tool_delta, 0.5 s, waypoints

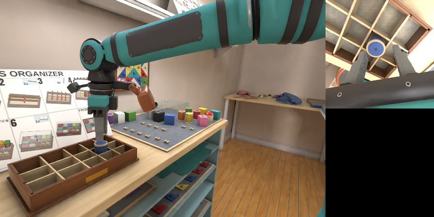R -176 197 489, -3 100 -1, -12 0 99, 48. Camera 1136, 1 22 97, 100 -4 0

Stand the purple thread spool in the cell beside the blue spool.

R461626478501512494503
